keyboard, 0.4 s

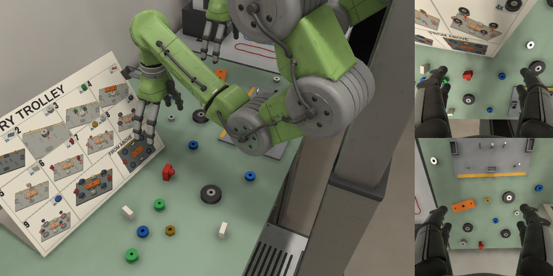R 41 584 998, 0 100 0, -44 0 -90, 126, tips 18 -74 147, 18 74 147, -18 74 147, -18 -74 147. L -119 649 736, 0 100 0, 44 0 90, 126, tips 18 74 147, 18 -74 147, -18 -74 147, -18 74 147. Base. Camera 785, 0 69 72, 100 0 0

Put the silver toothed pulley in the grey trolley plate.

R> s1 L> d1 B 12 3 -0.4
